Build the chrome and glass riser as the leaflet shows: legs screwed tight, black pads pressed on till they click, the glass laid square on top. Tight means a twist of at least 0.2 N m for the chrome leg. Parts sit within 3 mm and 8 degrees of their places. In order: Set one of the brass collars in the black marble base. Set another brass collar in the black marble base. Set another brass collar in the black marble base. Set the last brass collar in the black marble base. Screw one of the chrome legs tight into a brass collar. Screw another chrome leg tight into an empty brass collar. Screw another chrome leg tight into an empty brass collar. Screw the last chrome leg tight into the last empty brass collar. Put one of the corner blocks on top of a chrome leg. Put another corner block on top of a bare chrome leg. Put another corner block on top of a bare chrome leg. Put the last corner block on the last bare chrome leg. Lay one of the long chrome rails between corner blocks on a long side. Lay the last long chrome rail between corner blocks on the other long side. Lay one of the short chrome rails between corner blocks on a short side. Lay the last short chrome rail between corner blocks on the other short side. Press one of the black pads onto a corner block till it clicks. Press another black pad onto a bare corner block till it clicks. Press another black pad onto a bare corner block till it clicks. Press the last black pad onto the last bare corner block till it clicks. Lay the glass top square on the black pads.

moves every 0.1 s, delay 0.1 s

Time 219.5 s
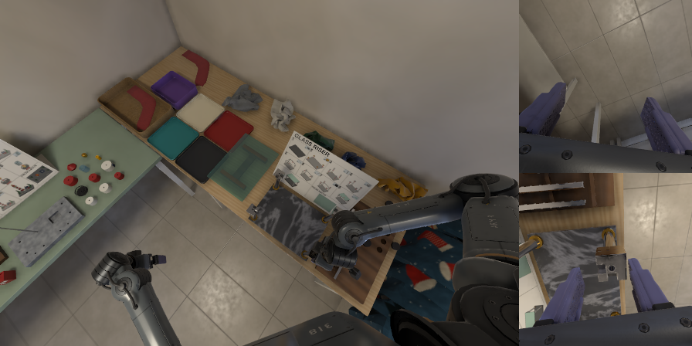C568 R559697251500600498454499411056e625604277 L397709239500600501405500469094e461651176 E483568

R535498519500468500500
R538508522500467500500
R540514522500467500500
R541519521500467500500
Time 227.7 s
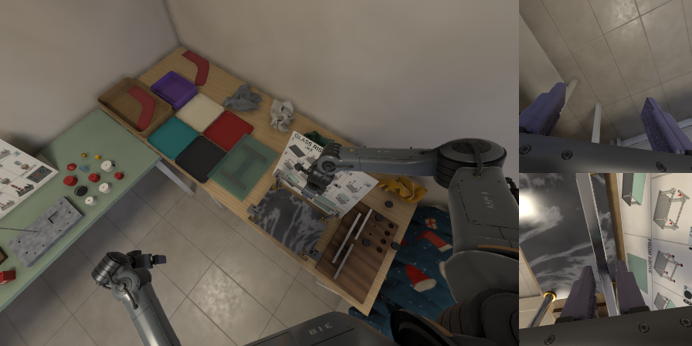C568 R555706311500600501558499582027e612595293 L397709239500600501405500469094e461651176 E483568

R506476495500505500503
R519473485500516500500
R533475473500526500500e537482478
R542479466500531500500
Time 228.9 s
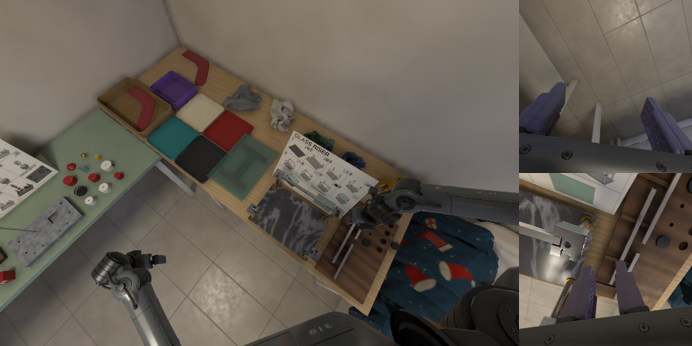C568 R597699277501600500599499484026e647578260 L397709239500600501405500469094e461651176 E483568

R523554482501529500500
R520555487501522500500e486528514
R516552491500513500500
R508541498500506500500
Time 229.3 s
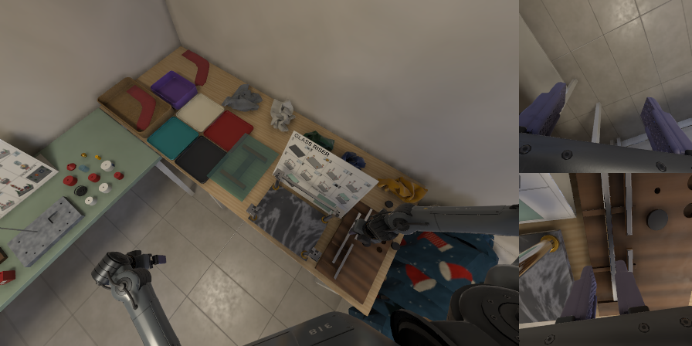C568 R607723269502600500583499445026e643588263 L397709239500600501405500469094e461651176 E483568

R502528498
R500514500
hold
hold
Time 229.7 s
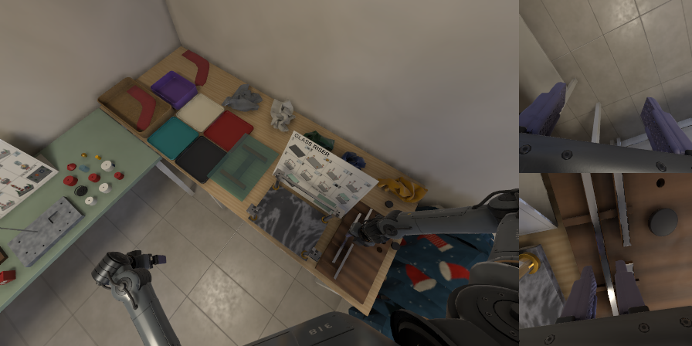C568 R609737268501600499580499440026e637598267 L397709239500600501405500469094e461651176 E483568

hold
R498509500
R497518500
R498522500
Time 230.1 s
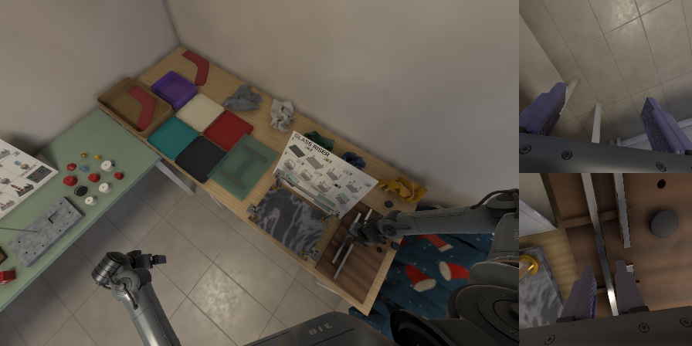C568 R609738268502600500580499440026e637599267 L397709239500600501405500469094e461651176 E483568

R501521500
R501518500
R500513500
R499507501
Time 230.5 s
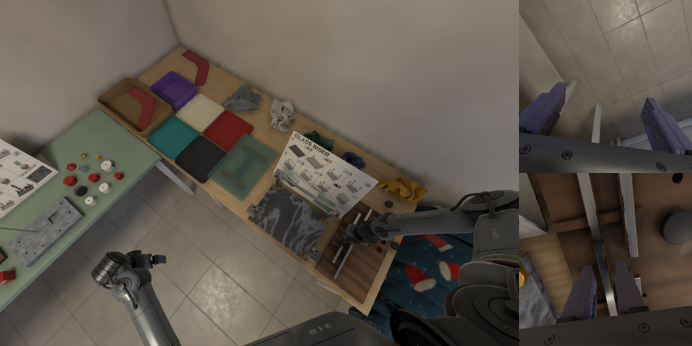C568 R608748268501600499580499440026e631608268 L397709239500600501405500469094e461651176 E483568

hold
hold
R500499500501500500474
hold
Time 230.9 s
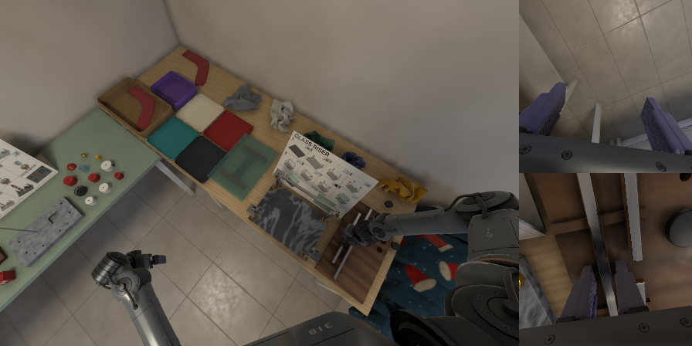C568 R608749268501600500580499440026e630608268 L397709239500600501405500469094e461651176 E483568

R501500500
hold
hold
hold
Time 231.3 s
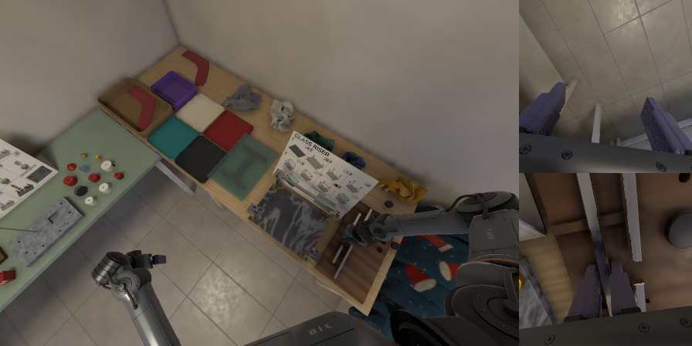C568 R609749268501600500580499440011e631608268 L397709239500600501405500469094e461651176 E483568

hold
hold
R500489500
R499475500499499500500
R502458501500496500500
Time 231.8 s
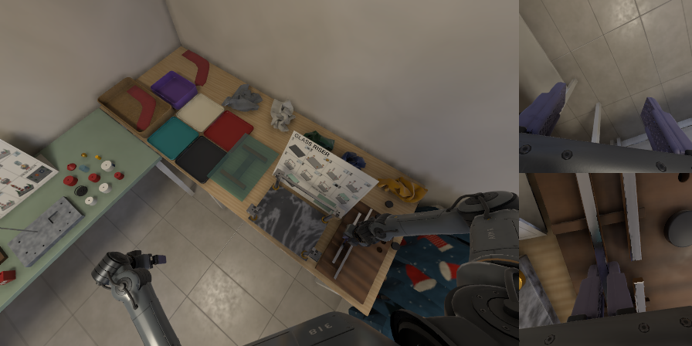C568 R608747268501600500580499440011e632606268 L397709239500600501405500469094e461651176 E483568

R502445501500492500500
R501439500500485500500
R499437500500479501500
R496438499499476501500
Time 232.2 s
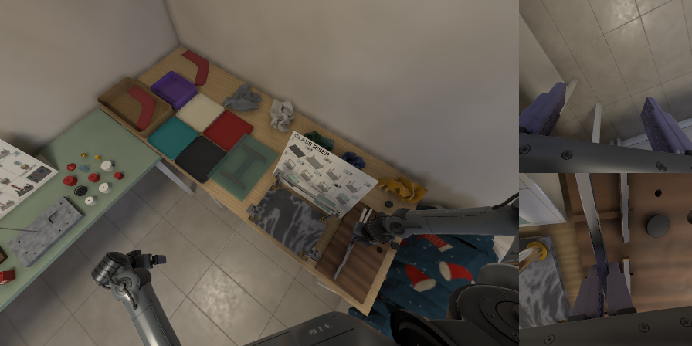C568 R609721268502600501589499455011e646583260 L397709239500600501405500469094e461651177 E483568

R491441498499474500500
R473451499500471500500
R455464500500470500500
R442482501500472500500
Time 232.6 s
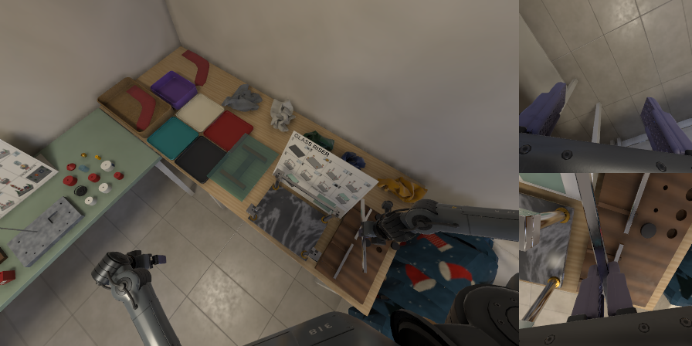C568 R603700268501600501599499489011e650573253 L397709239500600501405500469094e461651177 E483568

R436495501500474500500e475531545
R436499502500476500500
R437498505500477500500
R437498503499477500500
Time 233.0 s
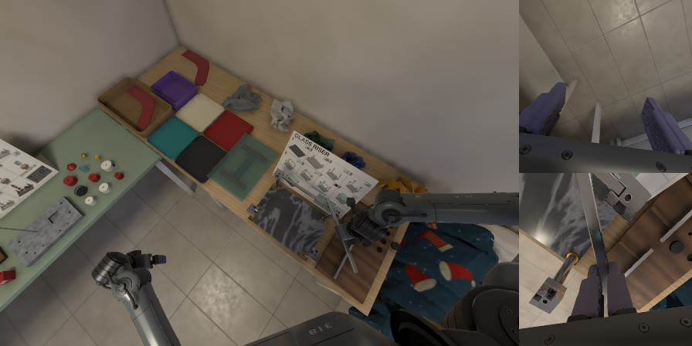C568 R577695268500600502596499529011e640584269 L397709239500600501405500469094e461651176 E483568

R436499502500476500500
R436499503500477500500e432525544
R436499504500477500500e428519538
R440501504500477500500e432515528
